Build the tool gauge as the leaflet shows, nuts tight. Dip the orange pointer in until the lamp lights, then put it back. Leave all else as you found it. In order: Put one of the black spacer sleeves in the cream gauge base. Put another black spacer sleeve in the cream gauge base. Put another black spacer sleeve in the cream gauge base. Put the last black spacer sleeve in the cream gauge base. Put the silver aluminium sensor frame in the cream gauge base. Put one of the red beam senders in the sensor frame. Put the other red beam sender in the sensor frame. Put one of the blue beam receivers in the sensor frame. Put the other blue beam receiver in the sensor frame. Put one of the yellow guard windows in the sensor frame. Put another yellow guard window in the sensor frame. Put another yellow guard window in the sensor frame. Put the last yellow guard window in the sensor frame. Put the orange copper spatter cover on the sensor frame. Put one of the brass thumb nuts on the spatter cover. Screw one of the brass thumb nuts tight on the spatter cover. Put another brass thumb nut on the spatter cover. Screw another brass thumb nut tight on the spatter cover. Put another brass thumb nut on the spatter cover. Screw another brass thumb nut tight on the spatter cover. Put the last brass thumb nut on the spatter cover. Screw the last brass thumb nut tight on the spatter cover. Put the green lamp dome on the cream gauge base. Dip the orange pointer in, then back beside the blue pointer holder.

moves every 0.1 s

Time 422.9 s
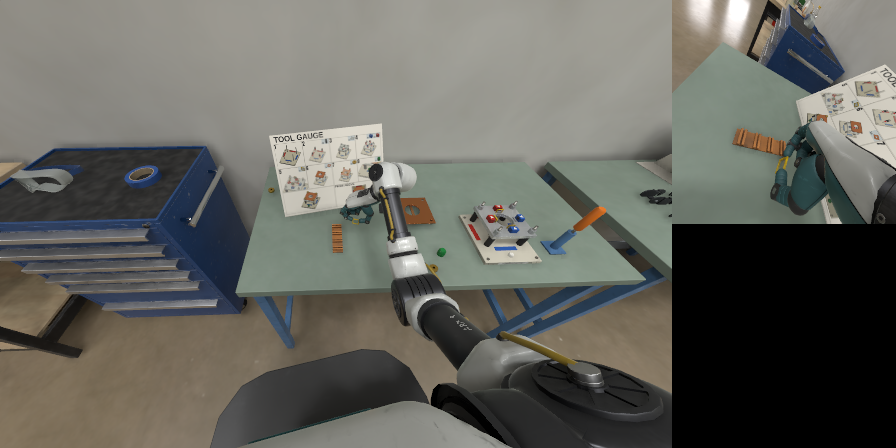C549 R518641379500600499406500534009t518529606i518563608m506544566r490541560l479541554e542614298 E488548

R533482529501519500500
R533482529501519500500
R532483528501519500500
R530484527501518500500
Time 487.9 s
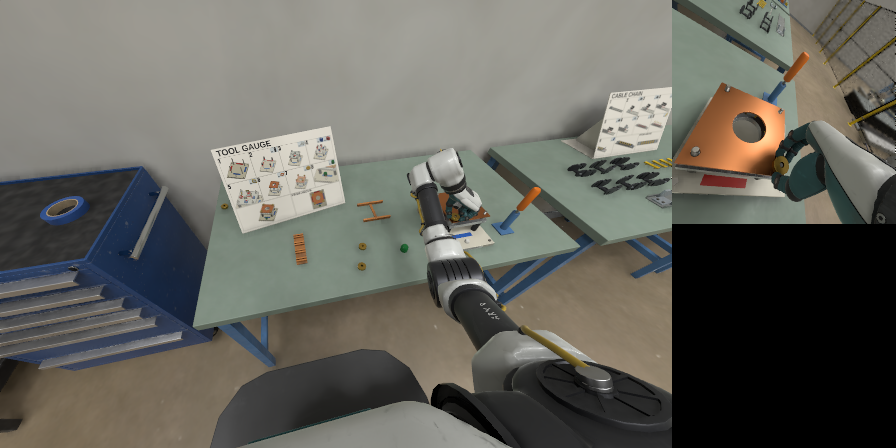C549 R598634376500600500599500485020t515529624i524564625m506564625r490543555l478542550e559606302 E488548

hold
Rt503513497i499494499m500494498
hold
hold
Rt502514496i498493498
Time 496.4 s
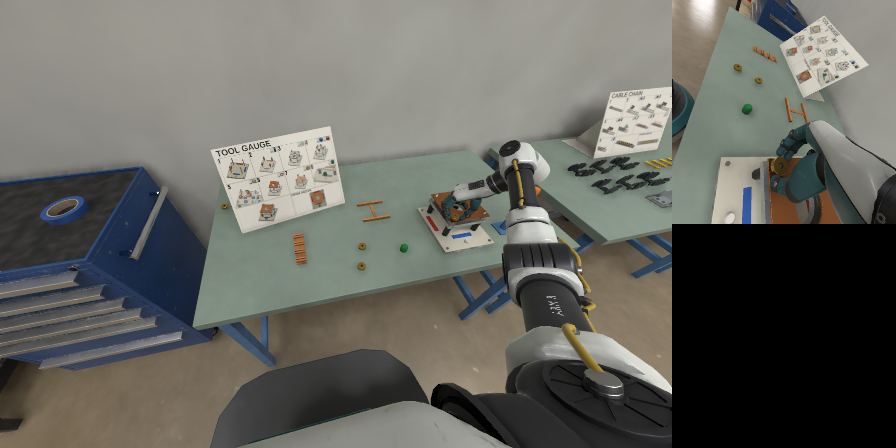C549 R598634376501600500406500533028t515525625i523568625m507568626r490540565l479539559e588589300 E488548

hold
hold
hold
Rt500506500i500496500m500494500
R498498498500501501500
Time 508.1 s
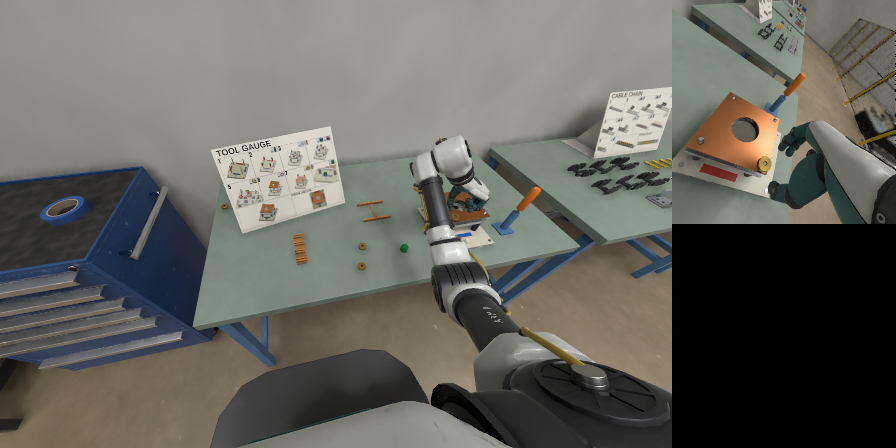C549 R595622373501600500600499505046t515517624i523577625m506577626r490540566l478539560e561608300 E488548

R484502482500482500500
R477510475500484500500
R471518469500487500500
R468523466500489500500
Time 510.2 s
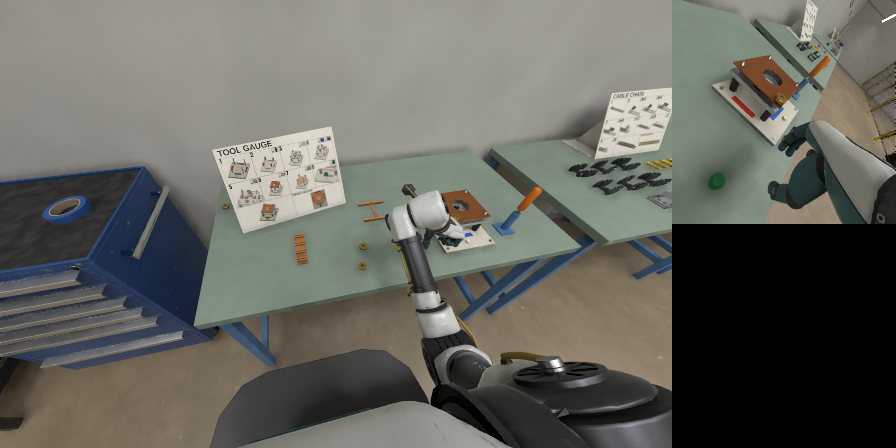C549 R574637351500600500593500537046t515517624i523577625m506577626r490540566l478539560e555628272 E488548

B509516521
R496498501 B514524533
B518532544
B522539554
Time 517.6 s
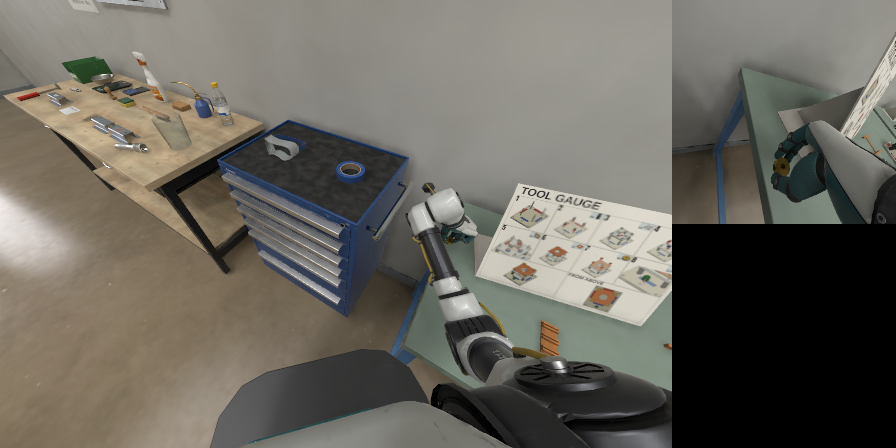C549 R591646359500600501596499528019t515529624i524561626m506565625r490541557l479540552e567622277 E488548

R486471467499482500500r500501499l500501499
R491469473499480500500
R493468475499479500500r500502499l500501499
R493471478499481500500
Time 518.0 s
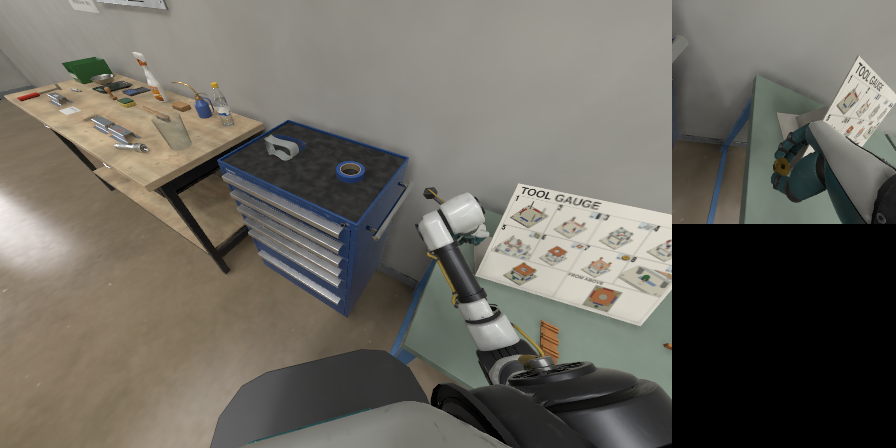C549 R588635350500600500587500550019t515529624i524561626m506565625r490542556l478541551e579621265 E488548

R494475481500483500500
R495481486500487501500
R496487491499492501500
R496492496499496500500
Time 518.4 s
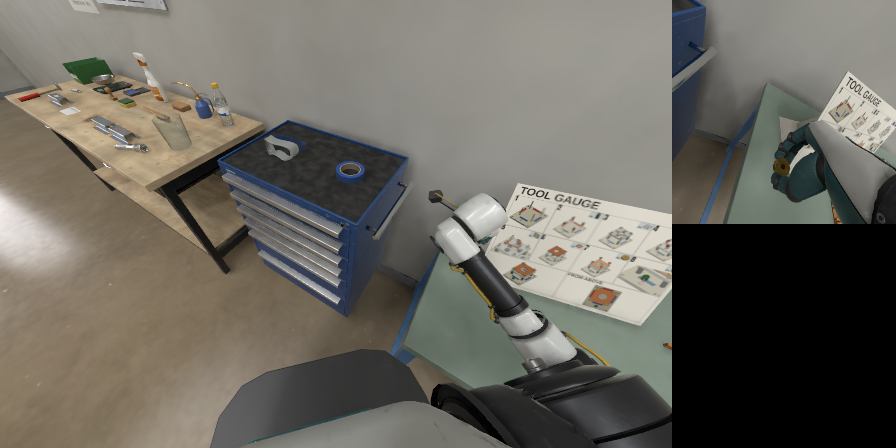C549 R586628344500600500576500565019t515529624i524561626m506565625r490543556l478542551e595612259 E488548

R497496499500498500500
hold
hold
hold
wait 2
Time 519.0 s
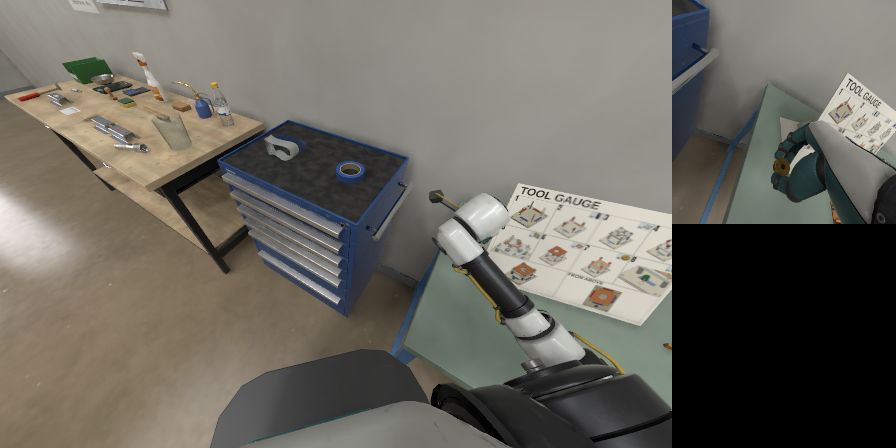C549 R586627343500600500575500566019t515529624i524561626m506565625r490543556l478542551e597610258 E488548

R498499501
hold
hold
hold
B500499499
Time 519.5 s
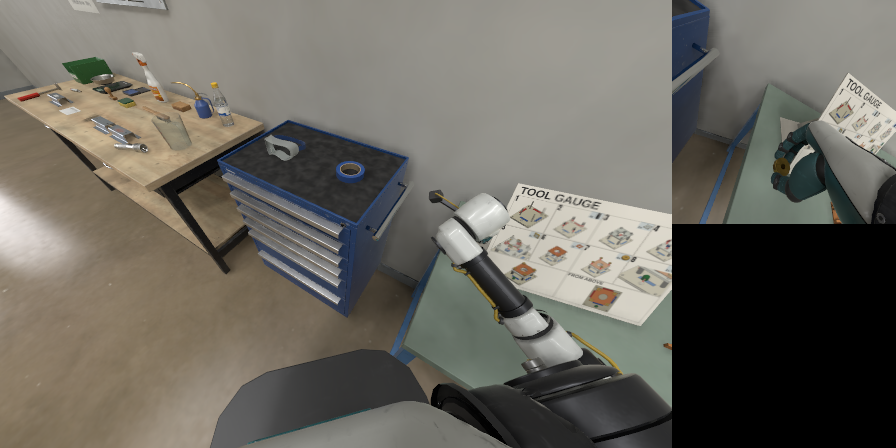C549 R586627343500600500575500566019t515529624i524561626m506565625r490543556l478542551e596611258 E488548

B498497497
B496494494
B495490490
B493487487
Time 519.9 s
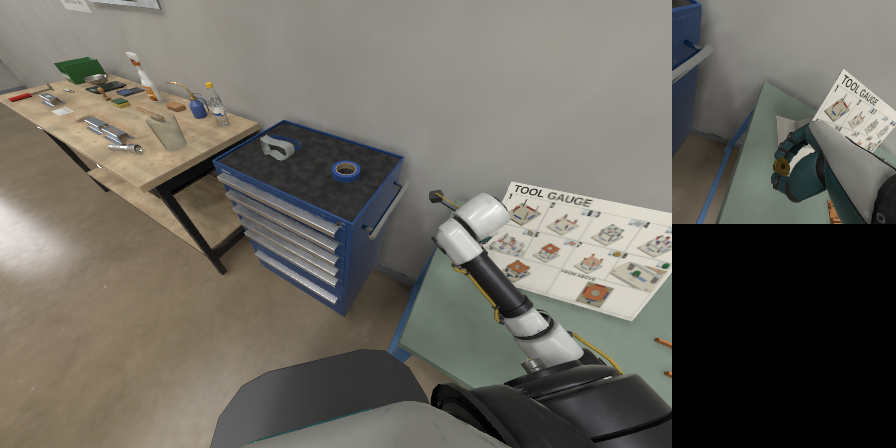C549 R586627344500600500575500566019t515529624i524561626m506565625r490543556l478542551e598610258 E488548

B491484484
B489480481
B488477477
B486475475
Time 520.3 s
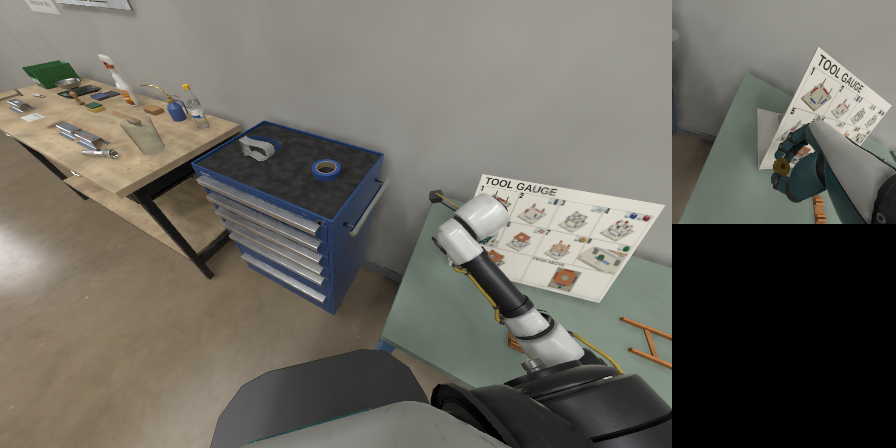C549 R586627343500600500575500566019t515529624i524561626m506565625r490543556l478542551e599610257 E488548

B485473473
B483470470
B482468468
R498498499 B481466466
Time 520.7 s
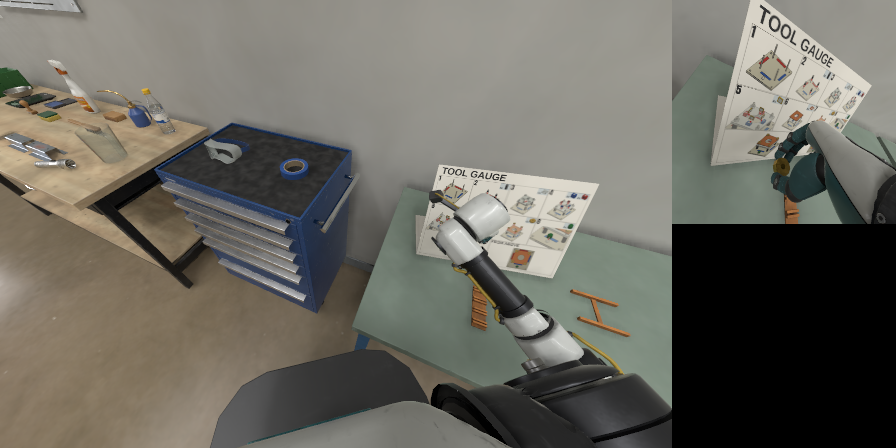C549 R586627343500600500575500566019t515529624i524561626m506565625r490543556l478542551e597610258 E488548

B480465464
B479463463
B478462462
B478461461
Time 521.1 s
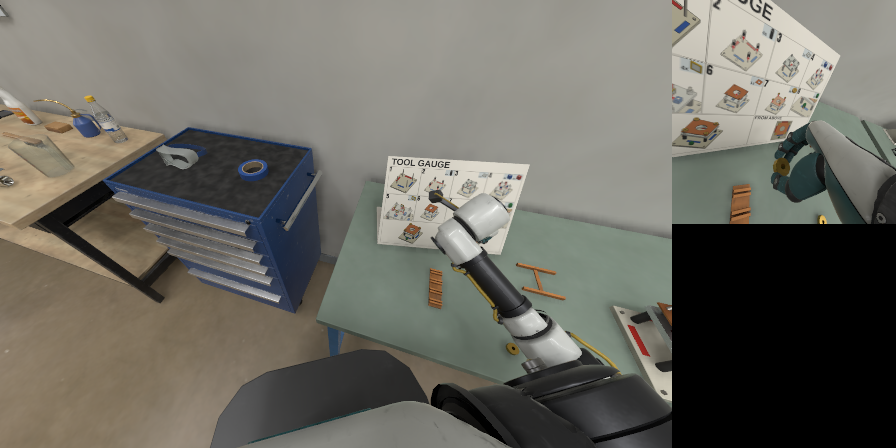C549 R586627343500600500575500566019t515529624i524561626m506565625r490543556l478542551e596611258 E488548

B478462461
B478462462
B478461461
B478461461
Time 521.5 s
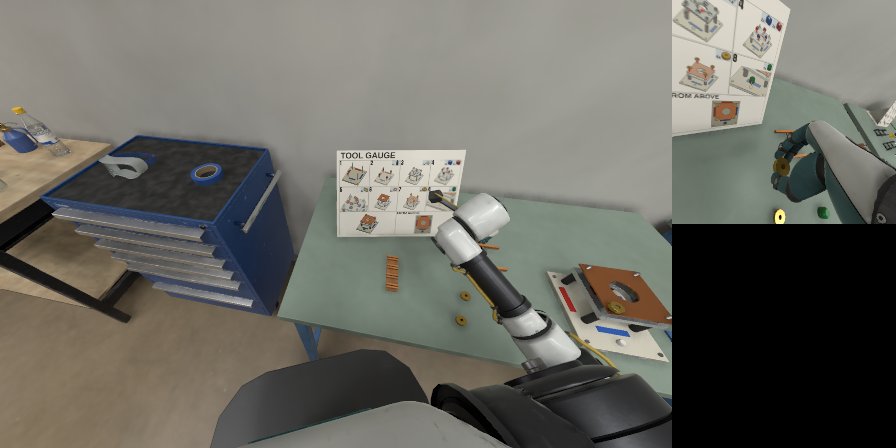C549 R586627343500600500575500566019t515529624i524561626m506565625r490543556l478542551e596611258 E488548

B478462462
B479463463
Rt501519494i498490496r499500500 B480465465
B481466466
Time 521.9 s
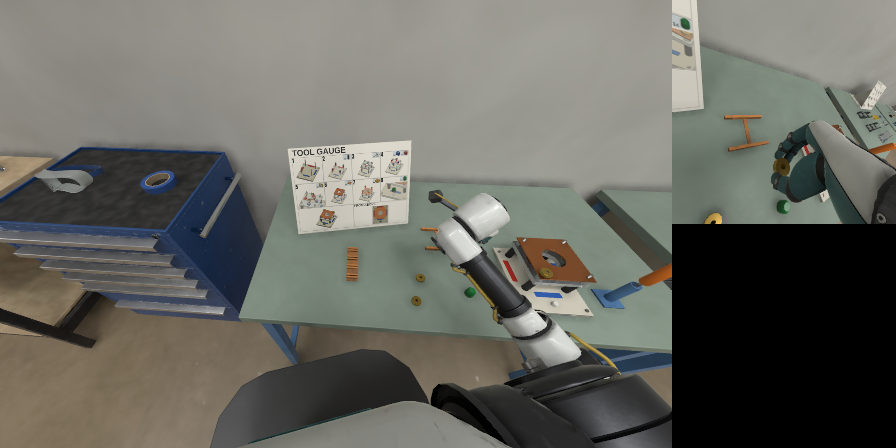C549 R585627343500600500575500566019t515529624i524561625m506565625r490543556l478542551e595611258 E488548

B482468467
B483471470
B484472473
B486474475
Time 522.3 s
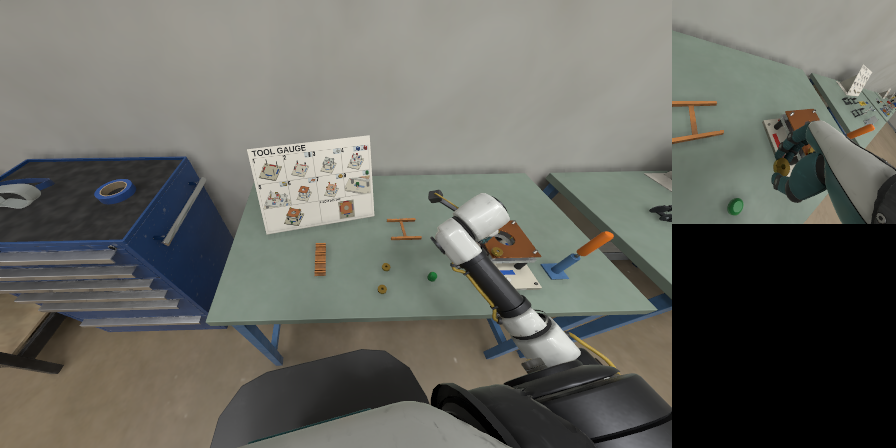C549 R585627343500600500575500566019t514529624i524561625m506565625r490543556l478542551e595611259 E488548

B488477477
B489481481
B491483484
B493487487
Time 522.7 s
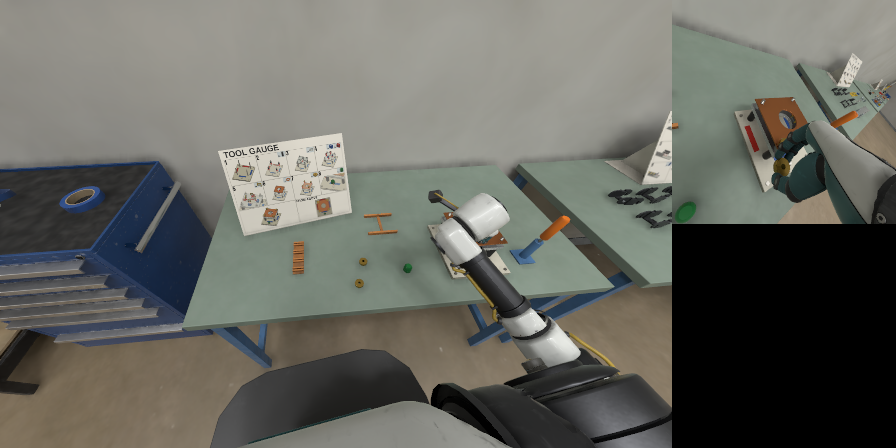C549 R585627343500600500575500566019t514529624i524561625m506565625r490543556l478542551e595611259 E488548

B495490489
B496493493
hold
hold
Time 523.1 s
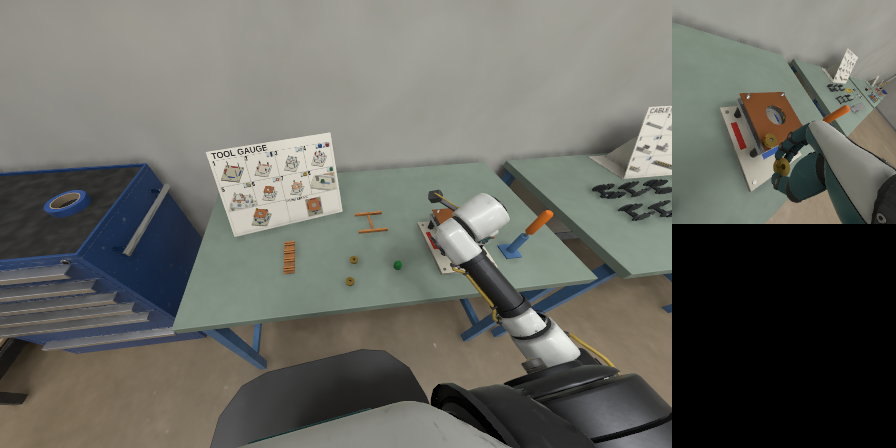C549 R585627343500600500575500566019t514529624i524561625m506565625r490543556l478542551e595611259 E488548

hold
R498498507500495500500
R499497513500490500500
R500495518500484500500
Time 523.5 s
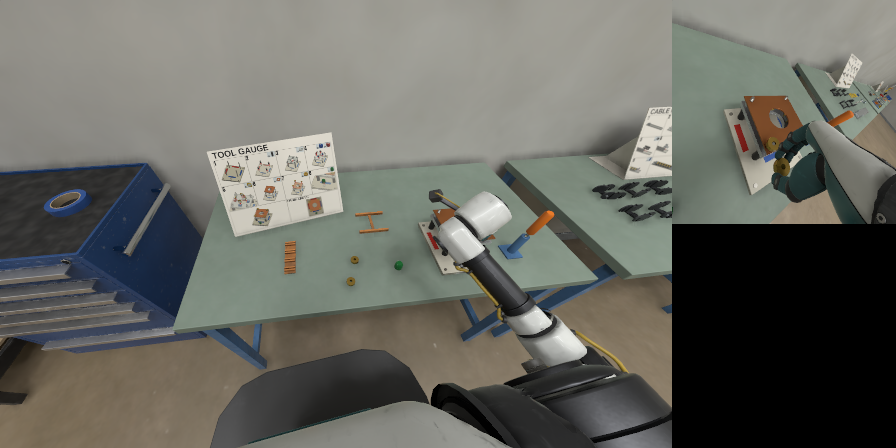C549 R586627345500600500572500569019t514529624i524561625m506565625r490543556l478542551e598609259 E488548

R499494522500481500500
R498493524500480500500
R497493525500479500500
R498493525500479500500
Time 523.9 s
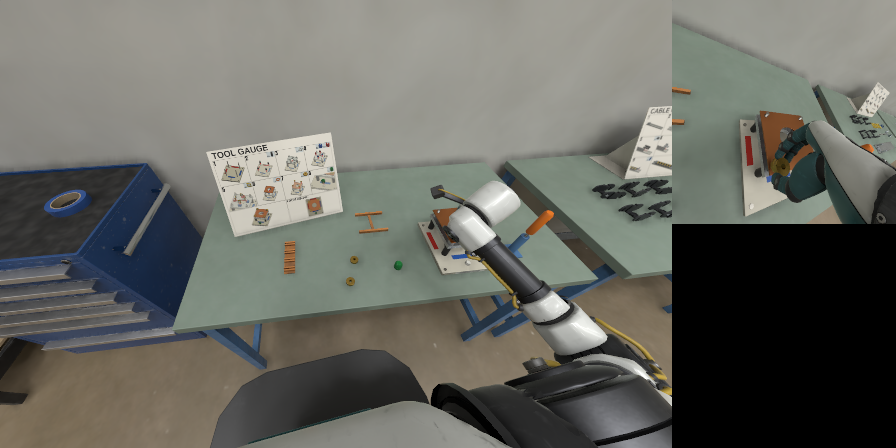C549 R586625355500600499548500588019t514529624i524561625m506565625r490543556l478542551e603602262 E488548

R499494523501479500500
R499495521501479500500
R499496518501479500500
R499498515500479500500
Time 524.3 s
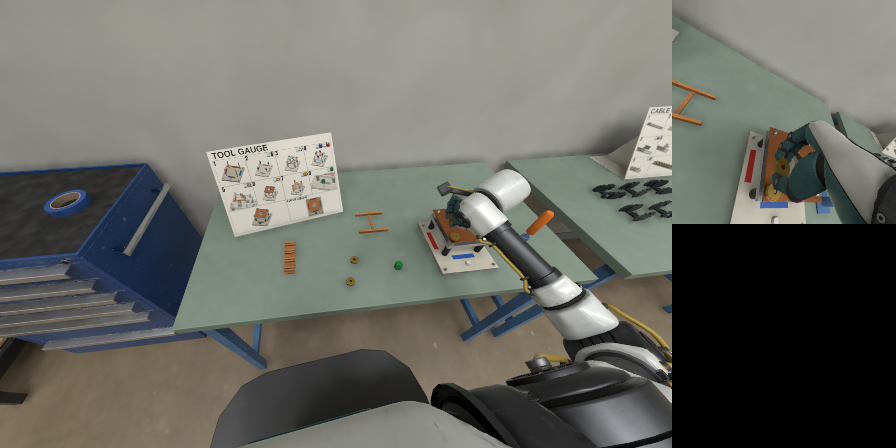C549 R586624363500600500521500598019t514529624i524561625m506565625r490543556l478542551e605597265 E488548

R499499513500479500500
R499499512501480500500
R499500511501479500500
R499500511500479500500
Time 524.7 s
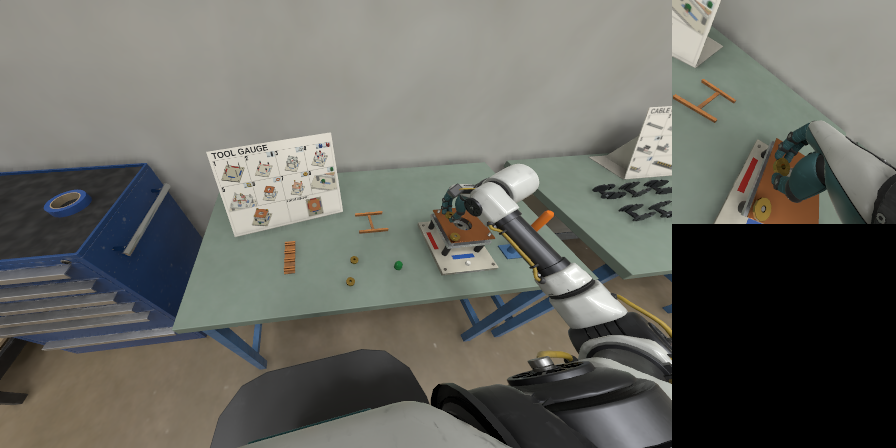C549 R586624368501600500495500600019t514529624i524561625m506565625r490543556l478542551e606594268 E488548

R499500511500479500500
R499500511500480500500
R499500511500480500500
R499499511500479500500
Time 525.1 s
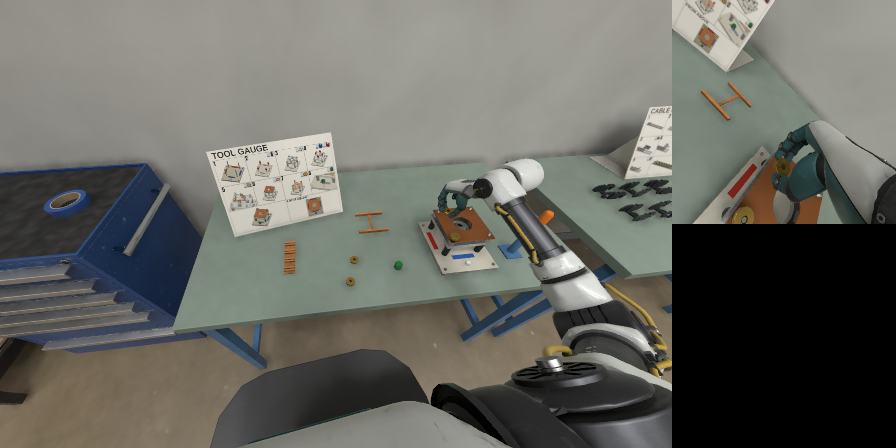C549 R586625373501600499463501593019t514529624i524561625m506565625r490543556l478542551e603596274 E488548

R499499511501479500500t503519494i498490497
R500499511501479500500
R500500511500479500500
R499500511500479500500
